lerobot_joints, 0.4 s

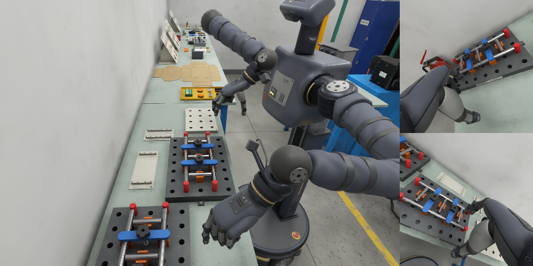R joints 122 2 -93 118 91 -99 132, 364 51 1092, 0 0 -100, 94 -33 0, 90, tips 14 -5 124, 24 99 126, 6 99 126, -10 40 66, -22 39 59. L joints 70 79 -60 96 77 -65 18, 551 467 1032, 0 0 -100, -100 -1 0, 54, tips 15 0 124, 15 -94 126, 6 -43 74, -10 -40 66, -22 -39 59. Torso joints 687. Base. Camera 698 717 1504, -25 -78 -57, -95 30 1
{"right_j1.pos": 122.5, "right_j2.pos": 1.9, "right_j3.pos": -93.3, "right_j4.pos": 117.7, "right_j5.pos": 90.8, "right_j6.pos": -98.9, "right_j7.pos": 132.0, "right_grip.pos": 93, "right_thumb_x.pos": 14.5, "right_thumb_y.pos": -5.5, "right_thumb_z.pos": 124.2, "right_index_x.pos": 23.6, "right_index_y.pos": 99.2, "right_index_z.pos": 125.7, "right_middle_x.pos": 6.3, "right_middle_y.pos": 99.3, "right_middle_z.pos": 125.5, "right_ring_x.pos": -9.6, "right_ring_y.pos": 40.3, "right_ring_z.pos": 65.6, "right_little_x.pos": -21.5, "right_little_y.pos": 39.5, "right_little_z.pos": 59.2, "left_j1.pos": 70.1, "left_j2.pos": 79.1, "left_j3.pos": -59.9, "left_j4.pos": 96.4, "left_j5.pos": 76.7, "left_j6.pos": -65.3, "left_j7.pos": 17.9, "left_grip.pos": 57, "left_thumb_x.pos": 14.9, "left_thumb_y.pos": 0.4, "left_thumb_z.pos": 124.5, "left_index_x.pos": 14.9, "left_index_y.pos": -94.4, "left_index_z.pos": 125.6, "left_middle_x.pos": 6.3, "left_middle_y.pos": -43.5, "left_middle_z.pos": 74.4, "left_ring_x.pos": -9.9, "left_ring_y.pos": -40.1, "left_ring_z.pos": 65.9, "left_little_x.pos": -21.5, "left_little_y.pos": -39.4, "left_little_z.pos": 59.4, "t1.pos": 687.0, "forward.pos": 0.0, "left.pos": 0.0, "turn_left.pos": 0.0}

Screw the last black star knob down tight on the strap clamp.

{"done": true}
